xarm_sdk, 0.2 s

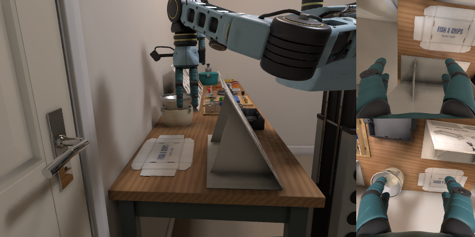R 403 -180 305, 0 0 -100, 0 100 0, 112, tips 19 -66 131, 19 66 131, -19 66 131, -19 -66 131. L 457 188 228, 1 0 -100, -1 -100 0, 112, tips 19 66 131, 19 -66 131, -19 -66 131, -19 66 131. Base. Camera 472 868 359, 2 -96 -27, -100 0 -4
right.set_servo_cartesian([402.5, -180.5, 304.6, 179.9, -0.1, -180.0])
right.set_gripper_position(850)
right.move_thumb(18.6, -65.8, 131.2)
right.move_index(18.6, 65.7, 131.2)
right.move_middle(-18.6, 65.7, 131.2)
right.move_ring(-18.6, -65.7, 131.2)
left.set_servo_cartesian([456.9, 188.5, 228.1, -179.9, -0.3, -0.6])
left.set_gripper_position(850)
left.move_thumb(18.6, 66.1, 131.0)
left.move_index(18.6, -66.1, 131.0)
left.move_middle(-18.6, -66.1, 131.0)
left.move_ring(-18.6, 66.2, 131.0)
base.move(0.0, 0.0, 0.0)

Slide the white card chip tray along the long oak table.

right.set_servo_cartesian([402.7, -180.5, 304.5, 179.9, 0.0, -180.0])
left.set_servo_cartesian([435.9, 185.9, 227.6, -179.9, -0.1, -1.0])
base.move(15.0, -1.0, 0.2)
